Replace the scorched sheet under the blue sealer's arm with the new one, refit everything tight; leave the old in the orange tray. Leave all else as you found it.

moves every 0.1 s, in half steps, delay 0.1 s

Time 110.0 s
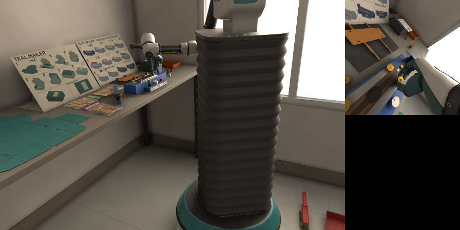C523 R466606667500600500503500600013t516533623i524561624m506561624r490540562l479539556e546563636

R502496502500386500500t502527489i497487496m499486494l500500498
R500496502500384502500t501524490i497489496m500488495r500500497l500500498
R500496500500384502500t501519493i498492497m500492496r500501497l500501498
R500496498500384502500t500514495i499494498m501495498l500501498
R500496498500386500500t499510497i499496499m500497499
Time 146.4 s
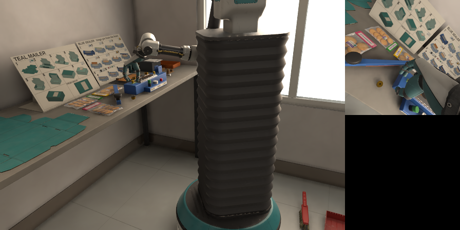C523 R441601622500600499415501553038t514520624i524573625m506573625r490541566l479539559e540566606

R496482548502590500500
R496482548502590498500
R496482548502590498500
R497480550500590498500
R498480548500588500500
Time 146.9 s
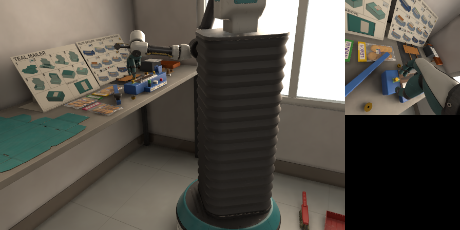C523 R440598635500600500476500597038t514520624i524573625m506573625r490541566l479539559e524561607

R498482544500582500500
R499484538502572498500
R499484534500560498500
R500486526500548498500
R500496520500538500500
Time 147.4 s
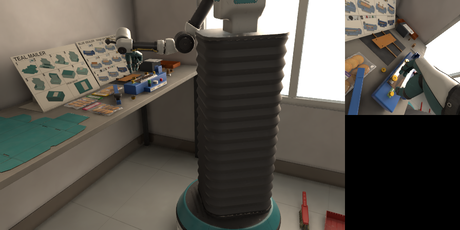C523 R440594645500600500538500593038t514520624i524573625m506573625r490541566l479539559e509553612

R501506514500528500500
R501514508500516500500
R502516504500508500500
R504512500
R502504498
